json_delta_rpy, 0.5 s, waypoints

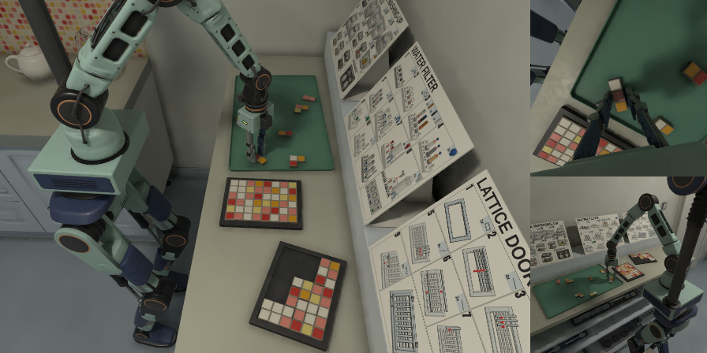R 434 165 31, 0 0 -100, 60 80 0, 33. Base. Camera 515 -697 835, -4 69 -73, 100 7 1

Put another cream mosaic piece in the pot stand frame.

{"arm": {"position": {"x": 0.2, "y": 0.1, "z": 2.0}, "grip": 0.13}, "base": {"forward": -0.1, "left": -0.2, "turn_left": 0.0}}
